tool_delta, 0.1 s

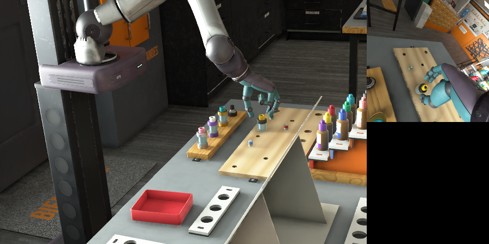R 171 665 1647, 0 100 0, 98 0 20, 39, tips 14 20 124, 24 74 125, 6 74 125, -10 41 61, -22 40 55. Base. Camera 733, -3 38 92, 100 8 0

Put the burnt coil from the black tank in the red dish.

R543481479500500507501t500499500i499500500m500500500r500500502l501499502 B500500500
